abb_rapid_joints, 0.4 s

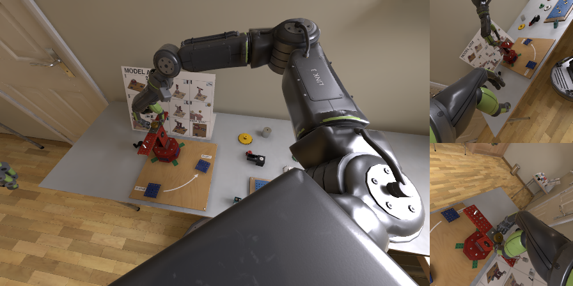R joints 102 32 -103 95 108 -46 -14, 494 -20 1013, -1 0 -100, 33 94 0, 30, tips 15 24 124, 23 69 126, 6 69 125, -10 40 66, -22 39 60. L joints 84 83 -67 109 118 -77 -38, 388 328 1083, 0 0 -100, -42 91 0, 40, tips 15 -19 125, 23 -74 125, 6 -75 126, -10 -40 66, -21 -39 60. Torso joints 432. Base. Head -30 55. Camera 85 -34 1390, 49 -28 -82, -50 -87 0
T_ROB_R: MoveAbsJ [102.2,31.8,-103.5,94.7,108.3,-46.0,-13.6], vmax, fine, tool0;
T_ROB_R: g_MoveTo 30.3;
T_ROB_R: Set_thumb [15.0,23.9,124.4];
T_ROB_R: Set_index [23.3,69.1,125.8];
T_ROB_R: Set_middle [6.1,69.3,125.4];
T_ROB_R: Set_ring [-9.8,40.4,65.8];
T_ROB_R: Set_little [-21.6,38.6,59.6];
T_ROB_L: MoveAbsJ [84.1,83.5,-66.6,108.7,118.0,-77.5,-38.3], vmax, fine, tool0;
T_ROB_L: g_MoveTo 40.4;
T_ROB_L: Set_thumb [14.8,-19.1,124.8];
T_ROB_L: Set_index [23.4,-74.3,125.4];
T_ROB_L: Set_middle [6.0,-74.6,125.5];
T_ROB_L: Set_ring [-9.8,-40.2,66.2];
T_ROB_L: Set_little [-21.4,-38.9,59.6];
Set_torso [432.0];
Set_base [0.0,0.0,0.0];
Set_head [-29.8,55.1];

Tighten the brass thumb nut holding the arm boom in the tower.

T_ROB_R: MoveAbsJ [100.1,31.7,-101.1,92.8,111.6,-48.2,-21.8], vmax, fine, tool0;
T_ROB_R: g_MoveTo 30.1;
T_ROB_R: Set_thumb [14.9,24.2,124.4];
T_ROB_R: Set_index [23.3,69.2,125.8];
T_ROB_R: Set_middle [6.1,69.1,125.4];
T_ROB_R: Set_ring [-9.8,40.5,65.9];
T_ROB_R: Set_little [-21.4,38.6,59.7];
T_ROB_L: MoveAbsJ [84.1,83.5,-66.6,108.8,118.0,-77.5,-38.3], vmax, fine, tool0;
T_ROB_L: g_MoveTo 40.3;
T_ROB_L: Set_thumb [15.1,-18.5,124.9];
T_ROB_L: Set_index [22.7,-75.0,125.3];
T_ROB_L: Set_ring [-9.9,-40.3,65.5];
T_ROB_L: Set_little [-20.8,-38.9,59.8];
